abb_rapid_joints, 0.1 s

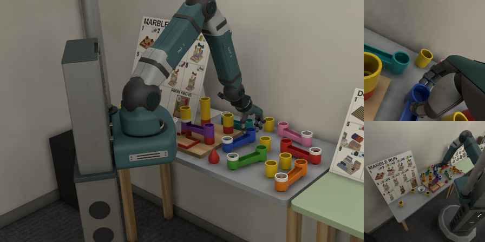R joints -34 44 117 -19 16, 486 321 53, -7 16 -98, 93 37 -1, 38, tips 15 20 124, 21 73 125, 4 72 125. Torso joints 605. Base. Camera -5 -1346 855, 12 91 -40, 99 -16 -6
MoveAbsJ [-34.5,43.8,117.3,-18.9,16.4], vmax, fine, tool0;
g_MoveTo 37.6;
Set_thumb [15.1,20.0,124.3];
Set_index [21.0,73.0,125.4];
Set_middle [4.0,72.2,125.4];
Set_torso [605.4];
Set_base [0.0,0.0,0.0];

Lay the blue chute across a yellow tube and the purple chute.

MoveAbsJ [-34.5,43.7,117.4,-18.8,16.4], vmax, fine, tool0;
g_MoveTo 20.6;
Set_thumb [16.1,33.7,121.8];
Set_index [21.1,64.0,123.4];
Set_middle [4.0,69.2,124.4];
Set_base [-0.1,0.0,0.0];
